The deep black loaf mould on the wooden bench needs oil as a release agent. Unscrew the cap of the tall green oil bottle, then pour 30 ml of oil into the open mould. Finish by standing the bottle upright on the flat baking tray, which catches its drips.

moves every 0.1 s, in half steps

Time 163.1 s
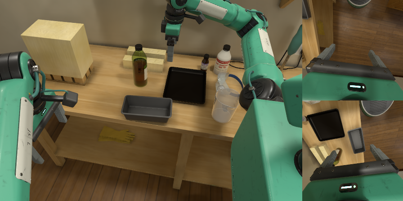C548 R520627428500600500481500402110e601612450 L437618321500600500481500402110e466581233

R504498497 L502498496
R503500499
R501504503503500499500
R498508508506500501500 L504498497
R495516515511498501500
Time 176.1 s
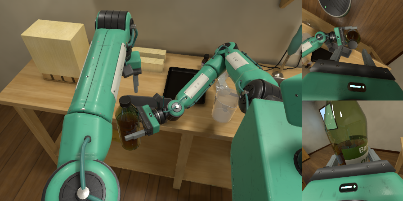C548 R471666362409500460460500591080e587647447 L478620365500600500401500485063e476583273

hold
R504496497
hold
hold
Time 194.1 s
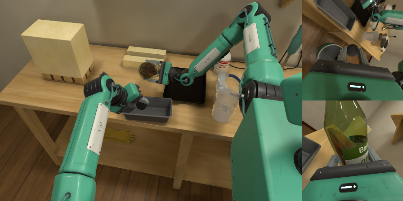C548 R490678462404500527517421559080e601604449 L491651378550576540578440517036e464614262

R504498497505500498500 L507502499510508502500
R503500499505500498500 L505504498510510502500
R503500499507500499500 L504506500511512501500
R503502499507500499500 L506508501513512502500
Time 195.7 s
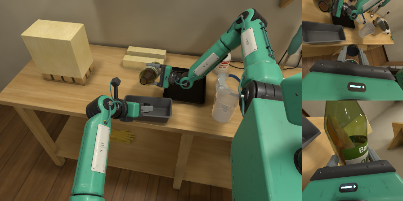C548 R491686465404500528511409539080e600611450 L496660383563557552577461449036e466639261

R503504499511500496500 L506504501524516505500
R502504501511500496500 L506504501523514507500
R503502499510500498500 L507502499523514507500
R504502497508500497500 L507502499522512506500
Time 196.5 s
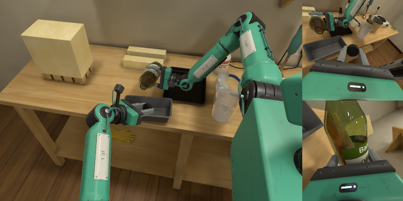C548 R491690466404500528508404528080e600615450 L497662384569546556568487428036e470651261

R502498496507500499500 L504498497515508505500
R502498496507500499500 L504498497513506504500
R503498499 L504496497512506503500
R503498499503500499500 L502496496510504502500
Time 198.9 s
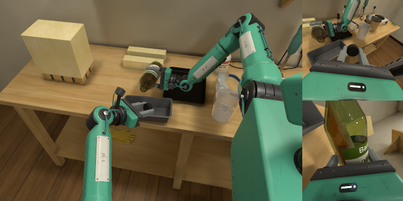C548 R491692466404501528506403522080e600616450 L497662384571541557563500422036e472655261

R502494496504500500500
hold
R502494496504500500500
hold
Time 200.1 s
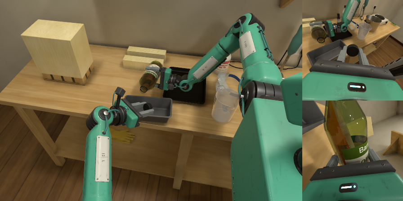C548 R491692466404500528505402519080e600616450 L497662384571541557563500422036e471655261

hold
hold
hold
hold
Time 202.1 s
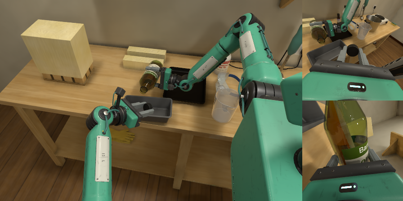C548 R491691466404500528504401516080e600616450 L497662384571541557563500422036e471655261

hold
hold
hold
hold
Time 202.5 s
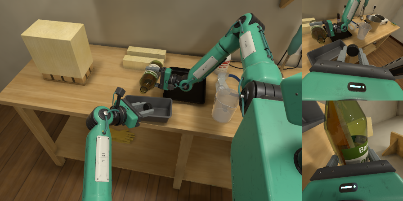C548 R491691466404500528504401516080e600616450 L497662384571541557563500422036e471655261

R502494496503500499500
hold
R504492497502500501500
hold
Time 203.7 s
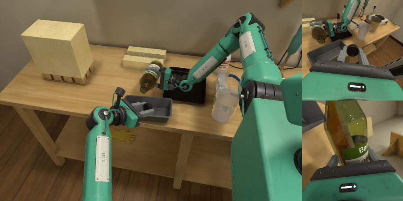C548 R491692466404500528505402517080e600616450 L497662384571541557563500422036e471655261

R502492496497500501500
R502492496497500501500
hold
R504494497500500500500
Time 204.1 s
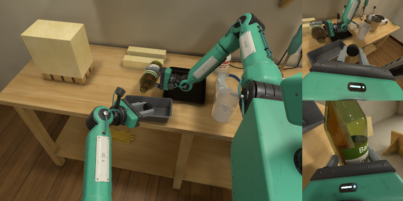C548 R491691466404500528505402519080e600616450 L497662384571541557563500422036e471655261

hold
R502494496
hold
hold
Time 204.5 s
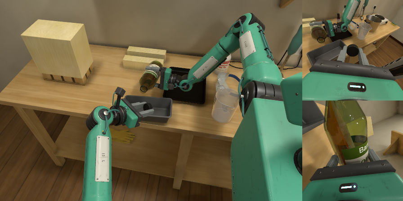C548 R491691466404501528505402519080e600616450 L497662384571541557563500422036e471655261

hold
hold
hold
hold
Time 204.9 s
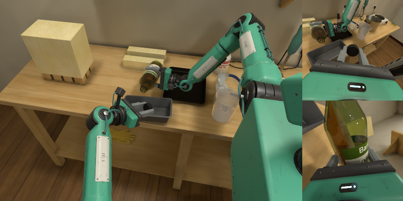C548 R491691466404501528505402519080e600616450 L497662384571541557563500422036e471655261

hold
hold
hold
R504494497502500501500
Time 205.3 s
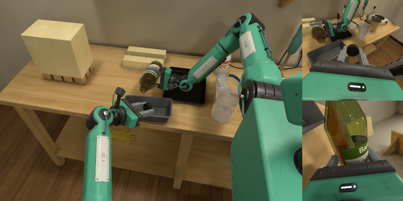C548 R491691466404501528505402519080e600616450 L497662384571541557563500422036e471655261

hold
R502494496503500499500
hold
R501492498504500500500
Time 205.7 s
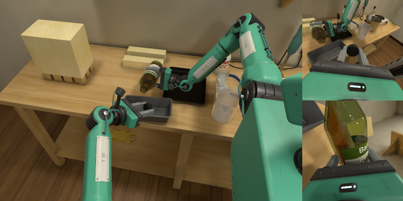C548 R491692466404501528505402518080e600616450 L497662384571541557563500422036e471655261

hold
R502494496503500499500
R502494496503500499500
R504494497504500500500
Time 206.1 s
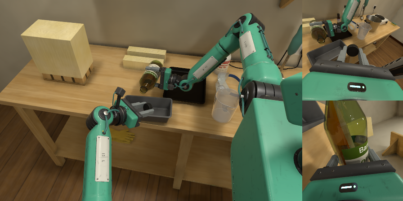C548 R491692466404501528504401516080e600616450 L497662384571541557563500422036e471655261

hold
hold
R502494496503500499500
hold
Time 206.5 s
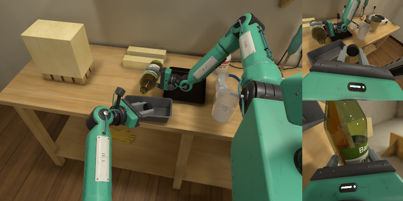C548 R491692466404500528504401515080e600616450 L497662384571541557563500422036e471655261

hold
hold
hold
hold
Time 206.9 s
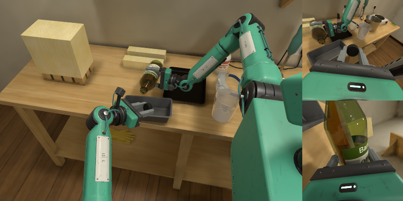C548 R491692466404500528504401515080e600616450 L497662384571541557563500422036e471655261

hold
hold
hold
hold
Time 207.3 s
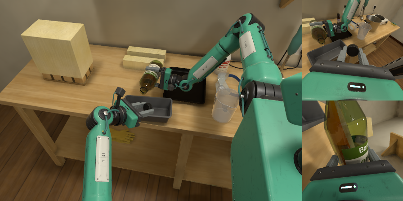C548 R491692466404500528504401515080e600616450 L497662384571541557563500422036e471655261

R502492496
hold
hold
hold
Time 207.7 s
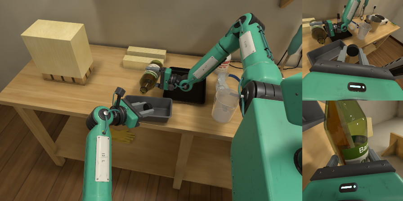C548 R491691466404500528504401515080e600616450 L497662384571541557563500422036e471655261

hold
hold
R502494496503500499500
hold
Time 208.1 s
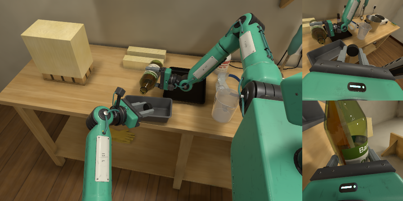C548 R491692466404501528503401514080e600616450 L497662384571541557563500422036e471655261

hold
hold
hold
hold
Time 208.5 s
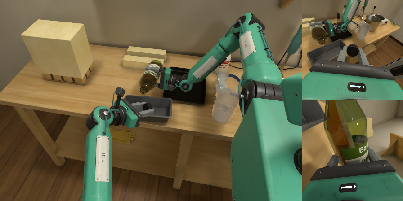C548 R491692466404501528503401514080e600616450 L497662384571541557563500422036e471655261

hold
R502494496502500501500
hold
hold
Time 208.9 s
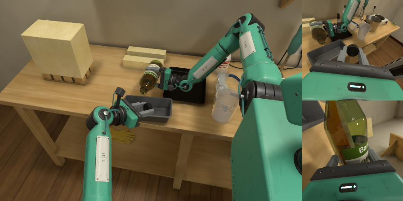C548 R491692466404500528504401513080e600616450 L497662384571541557563500422036e471655261

hold
hold
hold
hold
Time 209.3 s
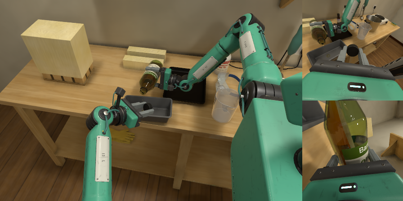C548 R491692466404500528504401513080e600616450 L497662384571541557563500422036e471655261

R504494497503500499500
hold
hold
hold
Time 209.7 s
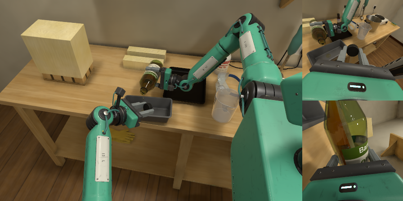C548 R492692466404500528503401513080e600616450 L497662384571541557563500422036e471655261

hold
hold
hold
hold
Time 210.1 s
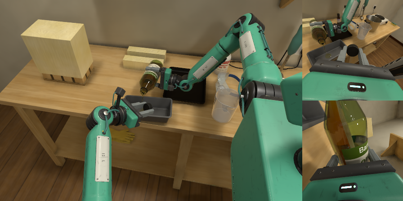C548 R492692466404500528503401513080e600616450 L497662384571541557563500422036e471655261

hold
hold
hold
hold
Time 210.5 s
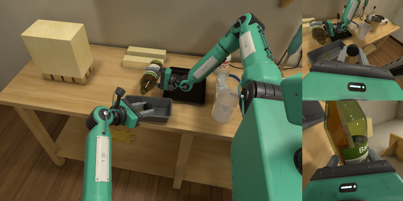C548 R492692466404500528503401513080e600616450 L497662384571541557563500422036e471655261

hold
hold
hold
hold
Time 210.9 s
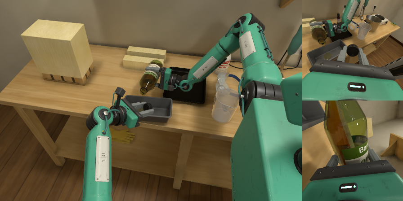C548 R492692466404500528503401513080e600616450 L497662384571541557563500422036e471655261

hold
hold
hold
hold
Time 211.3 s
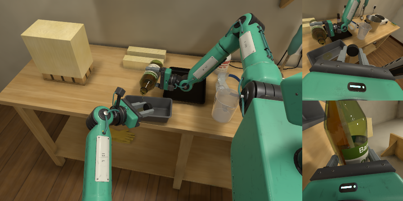C548 R492692466404500528503401513080e600616450 L497662384571541557563500422036e471655261

hold
hold
hold
hold
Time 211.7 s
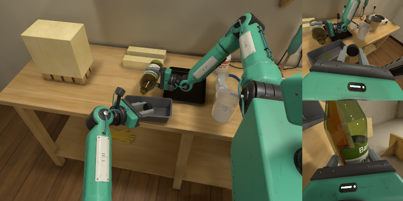C548 R492692466404500528503401513080e600616450 L497662384571541557563500422036e471655261

hold
hold
hold
hold
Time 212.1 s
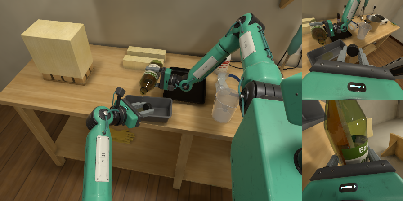C548 R492692466404500528503401513080e600616450 L497662384571541557563500422036e471655261

hold
hold
hold
hold
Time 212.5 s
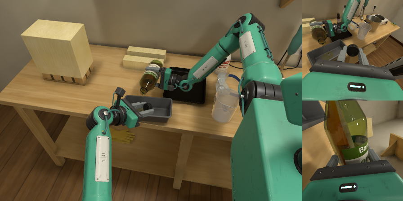C548 R492692466404500528503401513080e600616450 L497662384571541557563500422036e471655261

hold
hold
hold
hold
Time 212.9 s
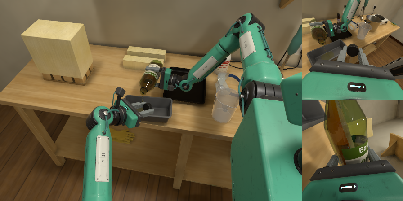C548 R492692466404500528503401513080e600616450 L497662384571541557563500422036e471655261

hold
hold
hold
hold
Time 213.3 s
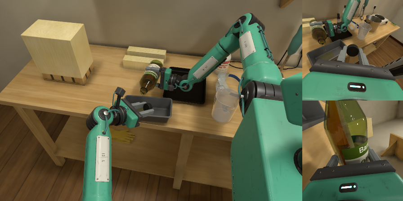C548 R492692466404500528503401513080e600616450 L497662384571541557563500422036e471655261

hold
hold
hold
hold
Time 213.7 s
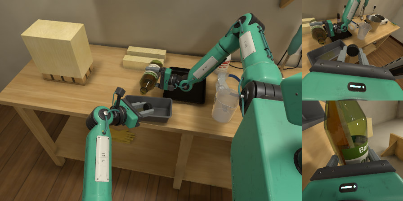C548 R492692466404500528503401513080e600616450 L497662384571541557563500422036e471655261

hold
hold
hold
hold
